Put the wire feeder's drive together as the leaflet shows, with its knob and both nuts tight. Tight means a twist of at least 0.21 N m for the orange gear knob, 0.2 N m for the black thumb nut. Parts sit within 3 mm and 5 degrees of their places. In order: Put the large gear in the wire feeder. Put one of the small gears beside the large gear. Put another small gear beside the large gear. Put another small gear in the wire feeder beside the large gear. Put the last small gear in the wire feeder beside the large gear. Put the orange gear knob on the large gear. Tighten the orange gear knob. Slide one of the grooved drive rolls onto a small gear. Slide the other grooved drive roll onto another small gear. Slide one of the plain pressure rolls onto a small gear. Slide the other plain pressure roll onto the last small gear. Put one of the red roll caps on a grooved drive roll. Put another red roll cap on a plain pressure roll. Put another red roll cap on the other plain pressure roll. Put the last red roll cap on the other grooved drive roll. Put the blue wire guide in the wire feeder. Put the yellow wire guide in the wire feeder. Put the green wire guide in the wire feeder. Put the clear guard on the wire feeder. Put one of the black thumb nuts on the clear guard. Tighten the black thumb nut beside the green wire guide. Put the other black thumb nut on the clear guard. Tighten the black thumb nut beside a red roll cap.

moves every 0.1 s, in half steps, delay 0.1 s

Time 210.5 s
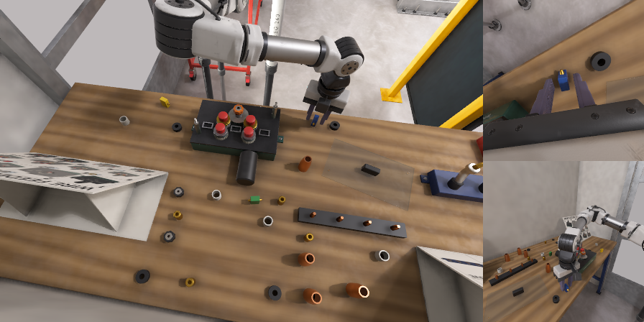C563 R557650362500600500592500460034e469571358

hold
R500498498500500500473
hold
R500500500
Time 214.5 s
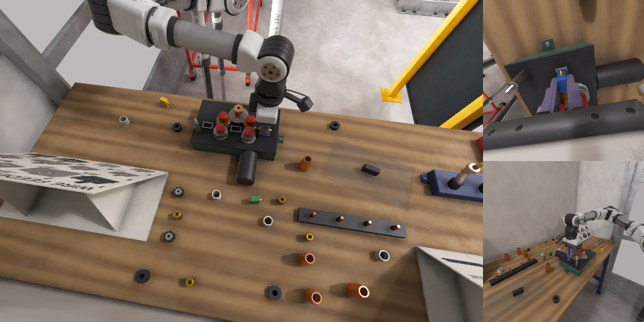C563 R515636343500600500485500401013e431572378

R500510500
hold
R500502500
hold
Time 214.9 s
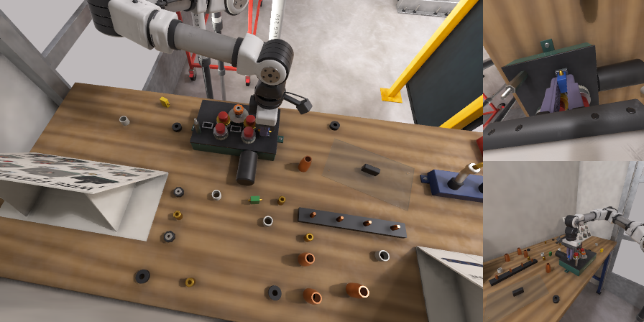C563 R515638343500600500485500401013e431572377

hold
R500504500500500500510
R500504500500500500508
hold
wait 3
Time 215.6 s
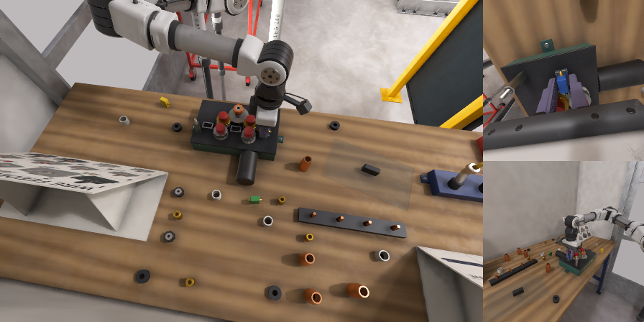C563 R515638343500600500485500401021e431572377

R500498500
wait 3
R500472500
R496442502500500500513
R478428511500504500500
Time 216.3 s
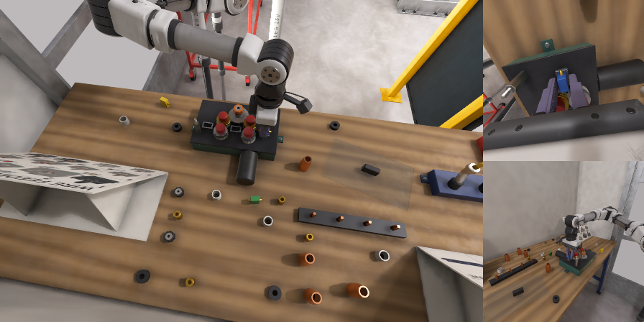C563 R515636343500600500485500401021e431571378

R457432521500508500500
R433458532500512500500
R415490540500512500500
R405510543500512500500
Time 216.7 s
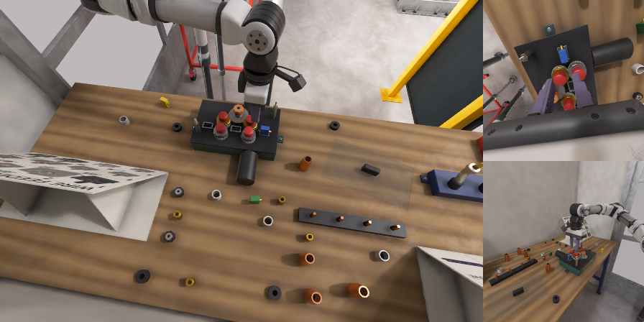C563 R504622349500600499479499402034e420566392

R405516543502512502500
R405516543502512502500
R405516543500512500500
R405516543500512500500
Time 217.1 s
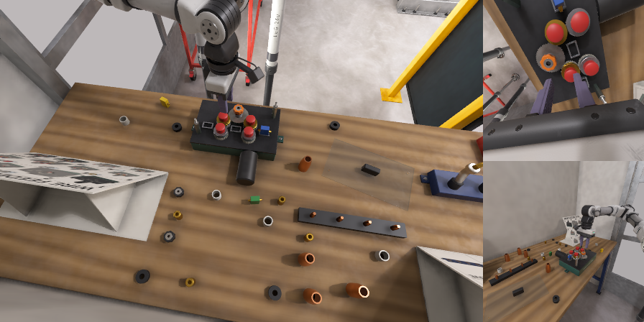C563 R483625358500600500470500405034e407571414

R405516541502512502500
R405516541502512502500
R405518543500512500500
R405516545500512500500
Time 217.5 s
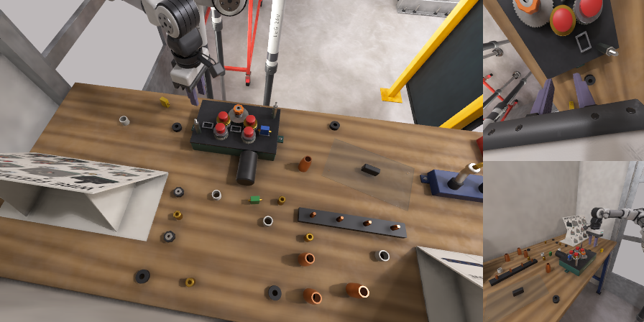C563 R463629368500600500462500408034e401577438

R407516543500512502500
R409518541500512502500
R415520538502510500500
R433526530502508500500
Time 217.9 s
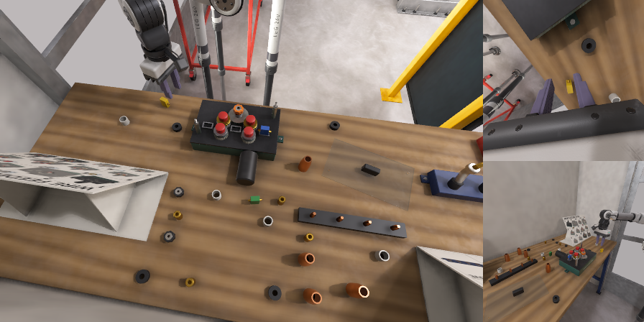C563 R443633377500600500453500412034e401583460

R457530519500506502500
R478520509
hold
R500500500
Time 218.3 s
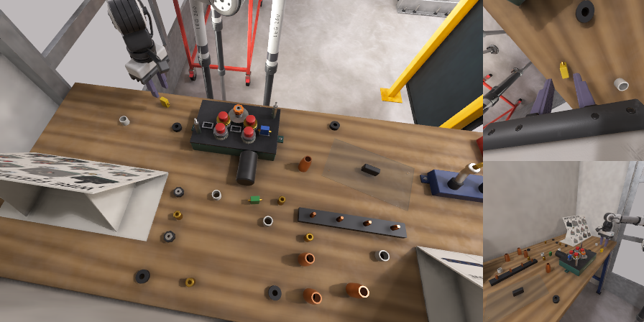C563 R435638381500600500451500413034e402586465

hold
R500504500
R500520498500498500500
R500538496
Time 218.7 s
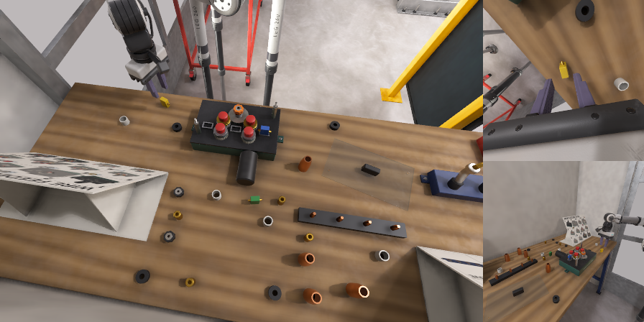C563 R435639381500600500451500413034e402587465

R500544498
R500542500
R500534500
R500524500
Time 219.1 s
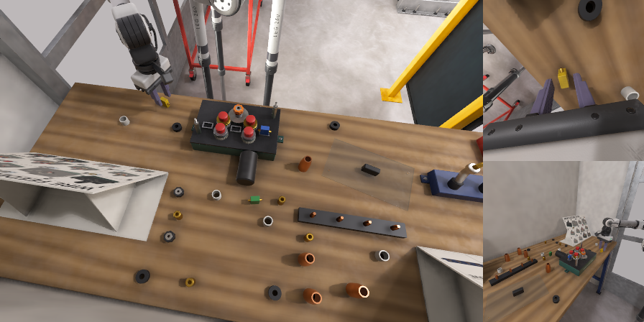C563 R435648380500600500451500413034e402591465

R500514500
hold
hold
R500498500500500500473
hold
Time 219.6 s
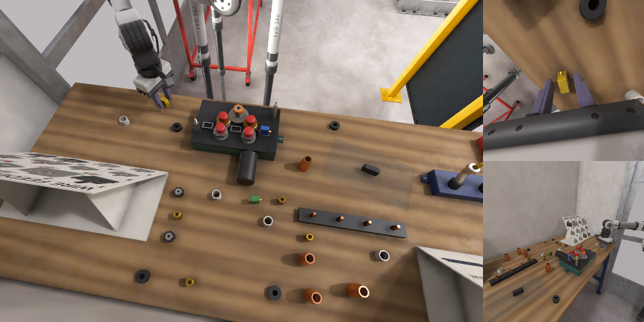C563 R435650380500600500451500413034e402592465

R500500500
hold
hold
hold
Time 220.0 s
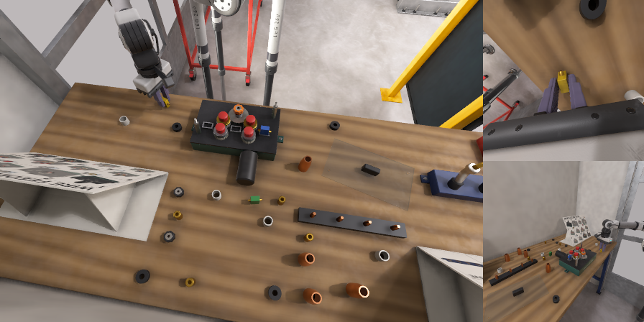C563 R435650380500600500451500413013e402592465

hold
hold
R500470500
R504440498
R520422489500496500500
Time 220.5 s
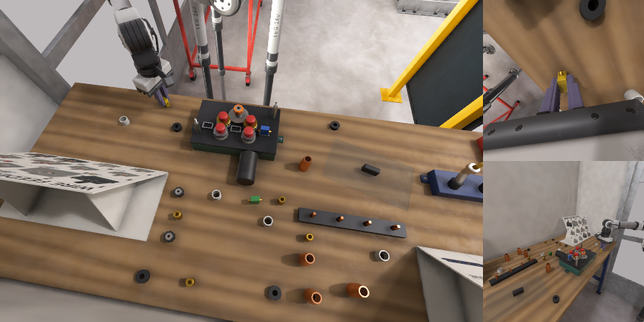C563 R435645380500600500451500413013e402588465

R539422479500492498500
R561438466500488500500
R579458456500486500500
R591472449500484500500
